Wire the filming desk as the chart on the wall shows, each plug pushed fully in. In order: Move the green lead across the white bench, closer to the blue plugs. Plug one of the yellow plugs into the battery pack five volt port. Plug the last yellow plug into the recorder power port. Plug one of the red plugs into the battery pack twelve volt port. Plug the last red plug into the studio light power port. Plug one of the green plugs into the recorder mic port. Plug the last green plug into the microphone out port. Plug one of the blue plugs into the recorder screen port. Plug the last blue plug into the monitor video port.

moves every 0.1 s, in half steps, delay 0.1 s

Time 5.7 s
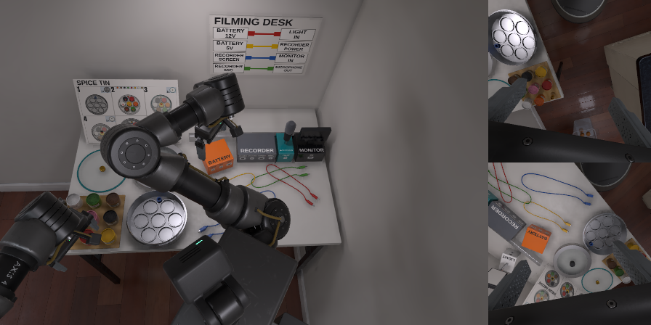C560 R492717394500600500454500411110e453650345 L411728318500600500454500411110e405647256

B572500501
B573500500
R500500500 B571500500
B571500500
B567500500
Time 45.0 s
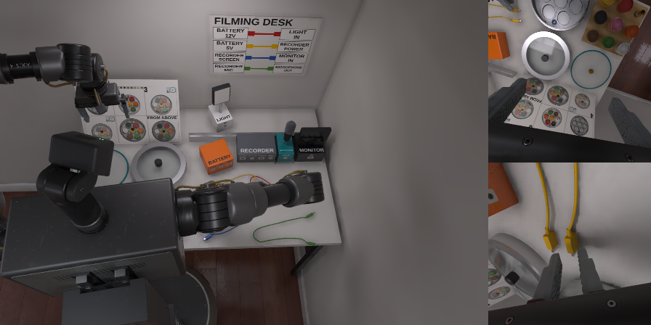C560 R483835403461584538535552422022e572750375 L412729420500600500402500481110e359647385

R501512502498502501500
R501522502
R501526502
R500524500
R499516503
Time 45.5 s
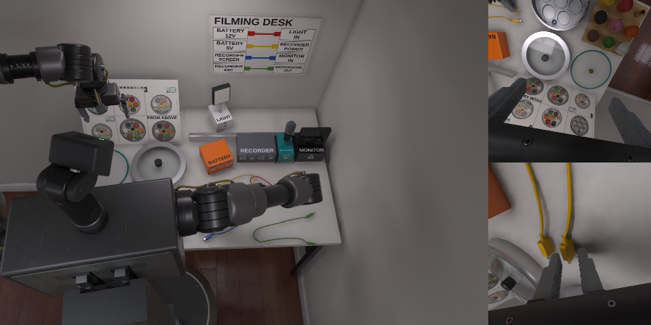C560 R483840404461584538534551421022e571753375 L412729420500600500402500481110e359647385

R498510505
R498508507
R496508508
R497508510e492502513
R497510510
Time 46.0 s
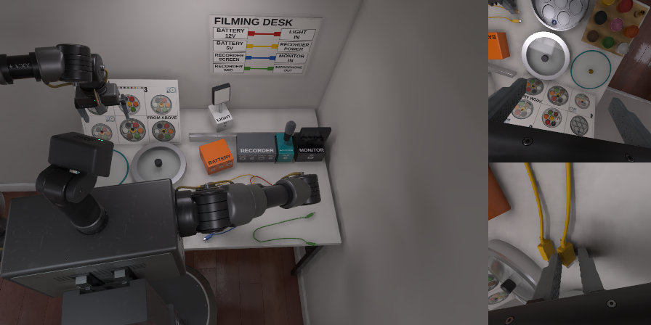C560 R482841406461583539534552422023e569753376 L411729419500600500402500481110e359647385

R496512508
R499510504
R501510502497502499497
R501510502500502500508
R499508503500500500508
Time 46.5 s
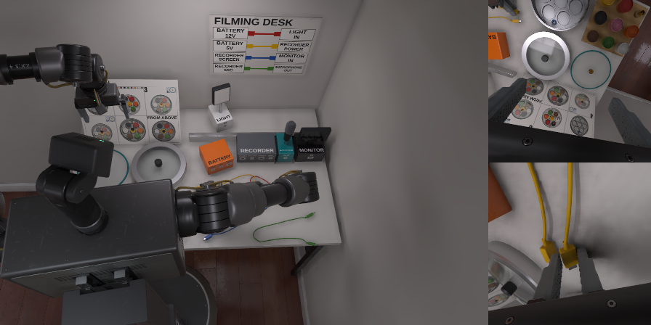C560 R482841407461584538533552421022e569754377 L412729419500600500402500481110e359647385

hold
hold
hold
R499508503497500499500
R497510503490500497500
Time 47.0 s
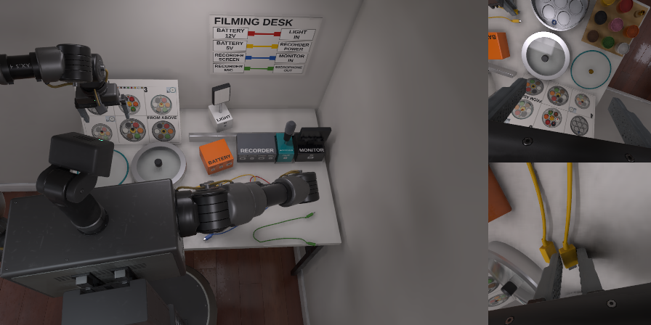C560 R482841407461584538534551421021e569754378 L412729419500600500402500482110e359647385

R497512503483500493500
R497514503475498490500
R497514503470498487508
R497514503470500487500
R497512503472500487500
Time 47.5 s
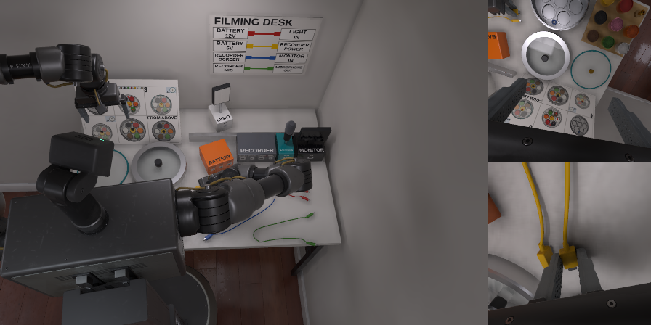C560 R482842407468593520538531413020e564751387 L412729420500600500402500481110e359647385

R497510503470500487508
R497510503471500489500
R499508503473502488500
R499506503479500488500
R501504502489500493500
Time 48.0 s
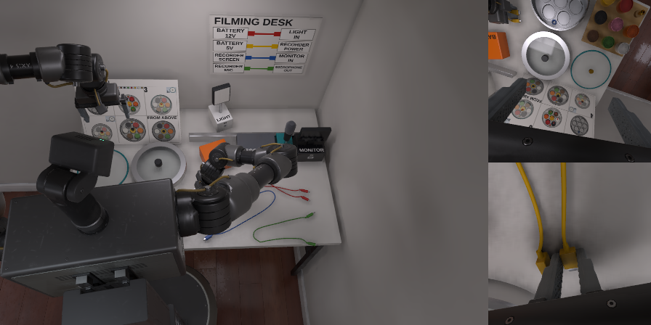C560 R482844408480598493540502408020e551750402 L412729420500600500402500481110e359647385

hold
hold
R502504499499500498490
R502500499499502498500
R506484500499510498500
